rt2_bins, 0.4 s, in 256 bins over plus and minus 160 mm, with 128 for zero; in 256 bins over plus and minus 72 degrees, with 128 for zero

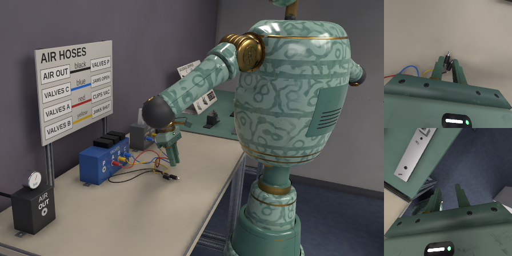R 338 -429 149, 30 -16 -94, -17 -98 11, 34. L 236 307 72, -26 -14 -95, -45 89 -1, 22. Base. Camera -710 1078 625, 71 -63 -32, -65 -76 6

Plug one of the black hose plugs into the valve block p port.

0 128 128 128 128 128 128 176 127 128 125 128 128 121 205 128 128 128
